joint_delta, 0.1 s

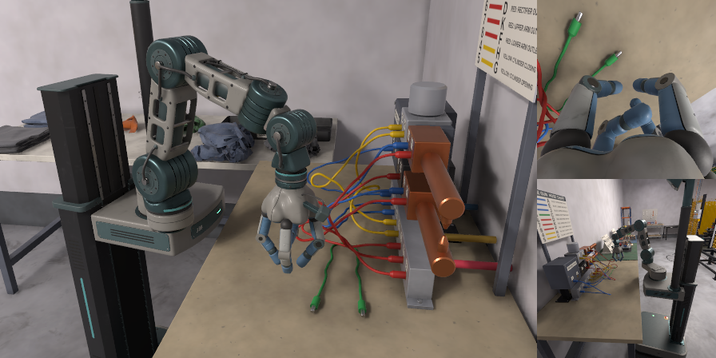R joints 50 -38 8 110 4 61 155, 498 -210 104, -1 -3 -100, -99 -17 1, 26, tips 0 -22 157, 28 0 157, 0 22 157, 23 0 98. Torso joints 555. Base. Camera 758 -962 601, -35 86 -38, 93 36 -2

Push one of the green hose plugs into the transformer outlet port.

R454529568461505469588501i500500500m500501500r500500501 B500500500
